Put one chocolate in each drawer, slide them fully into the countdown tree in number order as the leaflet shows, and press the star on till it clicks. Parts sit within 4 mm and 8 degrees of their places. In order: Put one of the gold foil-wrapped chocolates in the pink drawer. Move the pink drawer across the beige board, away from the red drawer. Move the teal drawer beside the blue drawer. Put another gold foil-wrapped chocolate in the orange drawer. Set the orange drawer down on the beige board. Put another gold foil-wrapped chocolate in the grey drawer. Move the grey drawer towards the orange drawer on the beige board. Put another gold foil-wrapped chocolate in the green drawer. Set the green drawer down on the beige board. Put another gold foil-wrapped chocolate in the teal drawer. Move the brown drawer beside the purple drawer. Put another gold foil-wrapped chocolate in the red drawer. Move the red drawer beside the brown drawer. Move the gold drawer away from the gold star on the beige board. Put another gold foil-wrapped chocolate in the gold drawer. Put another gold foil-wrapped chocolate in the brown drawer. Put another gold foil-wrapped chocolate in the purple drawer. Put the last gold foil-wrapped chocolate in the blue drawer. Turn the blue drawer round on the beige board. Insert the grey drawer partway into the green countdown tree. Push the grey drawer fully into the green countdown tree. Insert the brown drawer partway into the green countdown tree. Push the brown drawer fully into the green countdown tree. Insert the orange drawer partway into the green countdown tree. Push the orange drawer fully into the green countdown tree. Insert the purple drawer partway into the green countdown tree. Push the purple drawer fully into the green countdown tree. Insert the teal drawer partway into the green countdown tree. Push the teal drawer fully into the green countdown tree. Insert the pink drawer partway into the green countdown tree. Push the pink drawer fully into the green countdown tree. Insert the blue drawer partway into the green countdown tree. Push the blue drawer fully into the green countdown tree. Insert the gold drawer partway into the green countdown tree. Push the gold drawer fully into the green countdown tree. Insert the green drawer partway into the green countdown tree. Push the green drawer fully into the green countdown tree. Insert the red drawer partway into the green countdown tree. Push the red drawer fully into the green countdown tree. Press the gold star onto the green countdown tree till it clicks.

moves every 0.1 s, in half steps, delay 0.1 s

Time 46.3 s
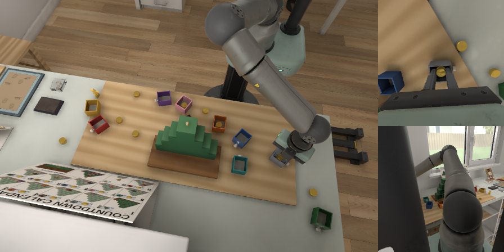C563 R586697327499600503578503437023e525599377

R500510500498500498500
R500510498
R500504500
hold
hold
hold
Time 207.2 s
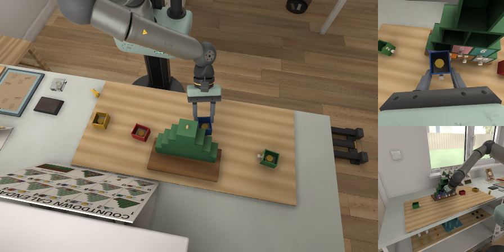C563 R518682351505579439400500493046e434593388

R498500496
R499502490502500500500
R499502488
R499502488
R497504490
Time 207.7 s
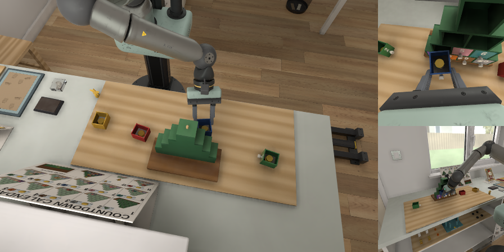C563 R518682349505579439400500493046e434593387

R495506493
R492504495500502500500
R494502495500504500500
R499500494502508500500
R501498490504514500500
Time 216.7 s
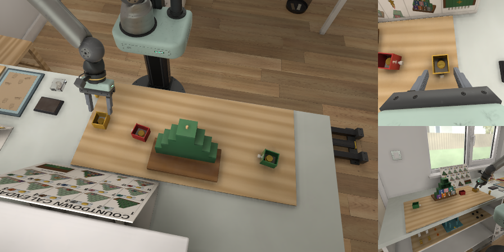C563 R421691365493588453401501516063e370587443

R500530500
R500520500
R500510500
hold
hold
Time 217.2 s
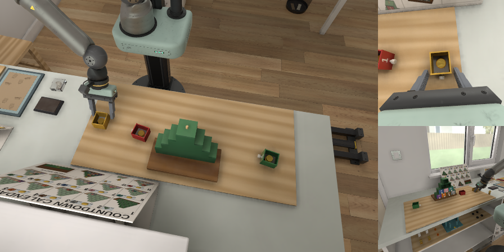C563 R421698365493588453401501516063e368594440

R500500500500500500481
hold
hold
hold
R500494500
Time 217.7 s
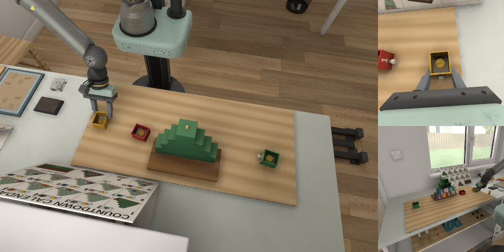C563 R421698365493588453401501516046e368594440

R504472498498498500500
R512448497498496500500e516462518
R535432491496494502500
R558428484494492501500
R579442478494492499500
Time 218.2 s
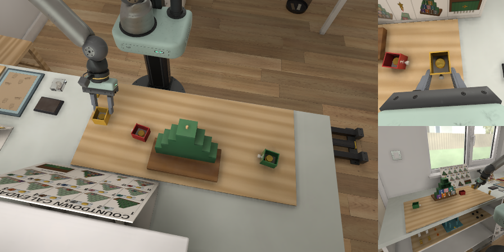C563 R427686363494586450401500512046e371586442

R591460475494492499500
R599474473494490501500
R603480478494488501500
R602482484492488499500e545504432
R603484492492490499500e547506434
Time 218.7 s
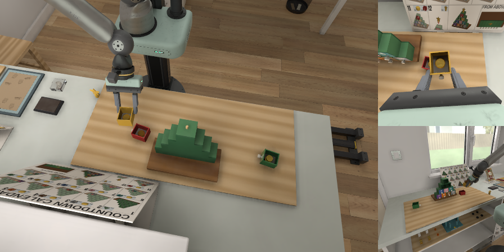C563 R453676357499583445400500503046e384580427

R604486500494490499500e557502435
R606484506494490499500e564498440
R603484512494492499500e568498444
R601486512494492499500e573498447
R596488503e573500449
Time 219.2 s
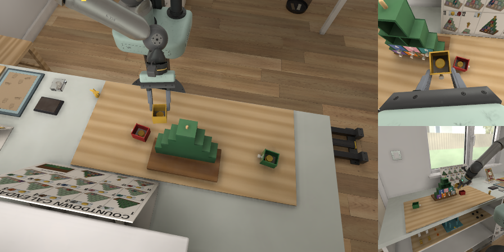C563 R485672358504579439400501493046e404580407

R585490494e569506456
R556496481e545510470
R525498474
R506500480
hold
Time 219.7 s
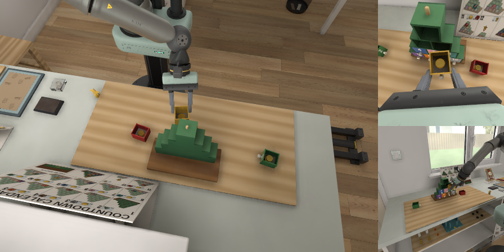C563 R498671354505579439400501493046e415582400

hold
hold
R500500496
R499502490502498500500
R497504488
R497504490500500500500
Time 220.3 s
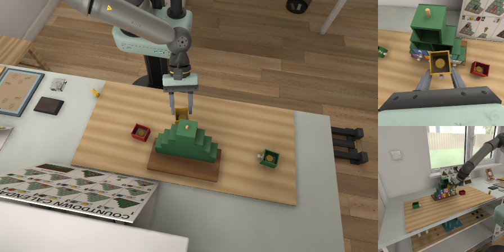C563 R498671353505580440400501492046e414583399

R497504492
R495506493
R492504495500504500500
R494502495500506500500
R499498492502512500500
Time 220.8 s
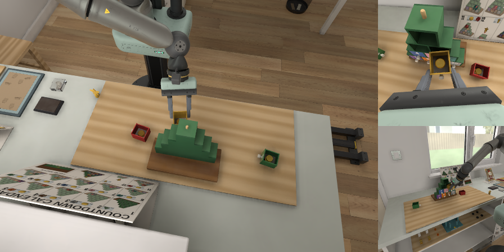C563 R497672351505580440400501493046e414584399

R501498486506518501500
R504496482510520501500
R504494482512520499500
R504494482514518499500
R502494480512514499500e507514487
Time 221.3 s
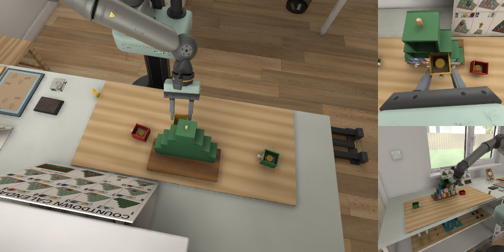C563 R498671347496584446400501508046e419584397

R500496480510510499500
R500498482508506499500
R498498484
R497498486
R499500492
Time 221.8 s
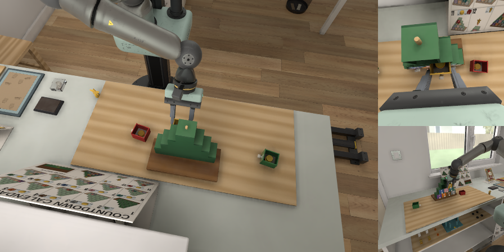C563 R498670342493588454401500516046e420587394

hold
hold
R500500500500502500508
hold
R500500502
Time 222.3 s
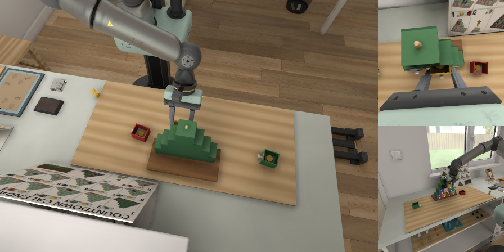C563 R498670341492588454401500517055e420587394

R503504512498498500500
R504510522
R504512524498498500500
R504510520
R503506512
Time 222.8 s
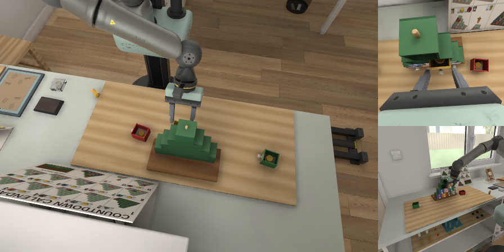C563 R498672345493588452401501516054e421586395

hold
hold
hold
R500500500500500500460
R500500500500500500460
R500500500500500500460
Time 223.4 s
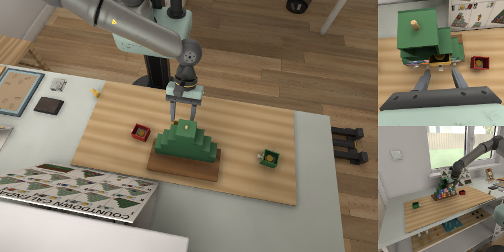C563 R499673347493588452401501516037e421586395

R500500500500500500488
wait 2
R500500498
R499500492
R497500488e496510496
R497500486
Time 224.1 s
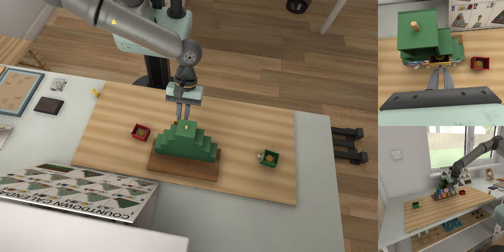C563 R498673346493588452401501516012e421586394

R498500484
R497500486
R497500490
R499500492
hold
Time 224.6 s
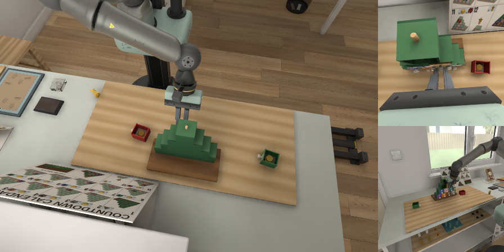C563 R498673342493588452401501516012e420588394

R500500498
hold
hold
R500500498500500500510
hold
hold
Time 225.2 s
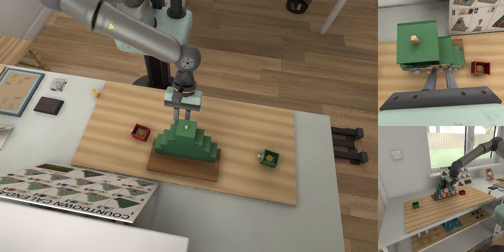C563 R498673341493588452401501516022e421588394

hold
R500498504
R501494510
R502486516
R504478522
R502480520
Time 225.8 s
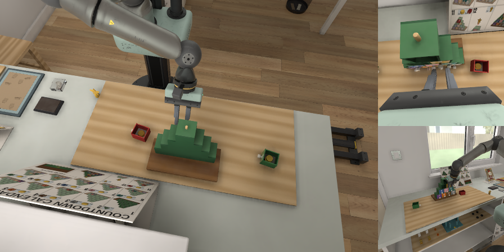C563 R498670345493588452401501516022e420585395

hold
hold
hold
R514490523500494500540e500496502
R530482543500484500540e501490506
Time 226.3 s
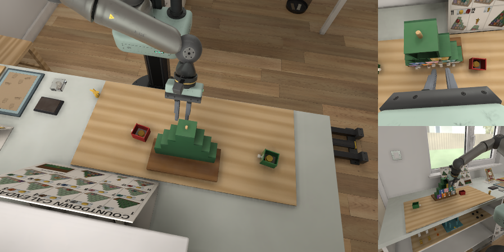C563 R499668348494588452401501514023e420584396

R557480538500474500540e518494498
R585484518500466500500e538506484
R601492494500458500500e547522472
R605496474500452500500e547534466
R604502460500450500500e546546462
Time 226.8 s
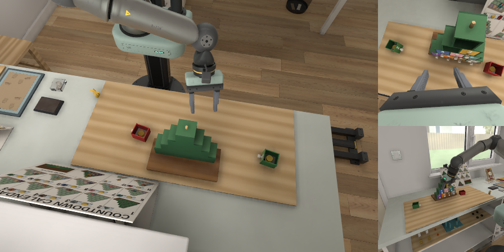C563 R523664351510588453402500479063e430587391

R603504452500446500500e546554462
R600508447500444500500e546558464
R598510445500444498500e549562467
R598516447500444498500e557568469
R595524449498446498500e565576472
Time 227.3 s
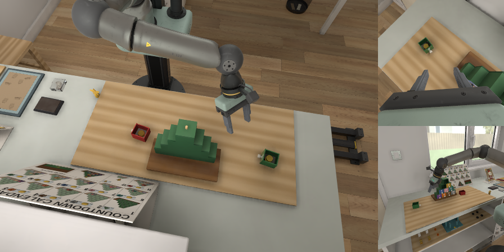C563 R551667337533588466426501432063e445604382

R591536451498450498500e575580477
R585550452498452500500e580582486
R566566462498460500500e567578492
R547572472500468498500e555570497
R526562484500478498500e532552499
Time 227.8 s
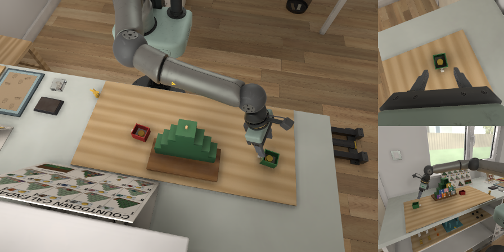C563 R570680328543588481458501409063e461622378

R511548493498486500500e514534499
R500524498e502518498
hold
hold
hold
